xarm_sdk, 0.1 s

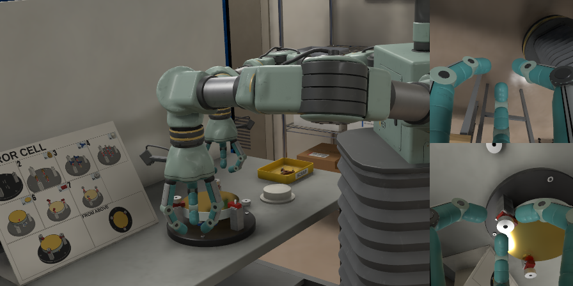R 468 -291 120, 0 0 -100, 8 100 0, 36, tips 0 -26 133, 23 13 132, -22 13 133. L 534 263 210, 0 0 -100, 0 -100 0, 29, tips 0 23 146, 20 -11 147, -19 -11 147. Base. Camera 491 1294 647, 0 -96 -27, -100 2 -6
right.set_servo_cartesian([468.1, -291.3, 119.8, -179.9, 0.2, 175.2])
right.set_gripper_position(215)
right.move_thumb(0.0, -26.0, 132.7)
right.move_index(22.8, 12.7, 132.5)
right.move_middle(-22.1, 13.2, 132.8)
left.set_servo_cartesian([533.8, 263.5, 210.1, 179.9, 0.2, 0.0])
left.set_gripper_position(175)
left.move_thumb(0.0, 23.0, 146.3)
left.move_index(19.6, -11.1, 146.8)
left.move_middle(-19.3, -11.3, 146.7)
base.move(0.0, 0.0, 0.0)

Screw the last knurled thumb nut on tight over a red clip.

right.set_servo_cartesian([434.2, -315.2, 112.6, -180.0, 0.2, 212.7])
right.move_index(22.7, 12.6, 132.6)
right.move_middle(-22.0, 13.1, 132.8)
left.set_servo_cartesian([533.3, 262.9, 210.5, 179.9, 0.2, 0.0])
left.set_gripper_position(177)
left.move_thumb(0.0, 23.2, 146.4)
left.move_index(20.0, -11.2, 146.9)
left.move_middle(-19.7, -11.4, 146.8)
base.move(-0.2, -0.1, 0.0)
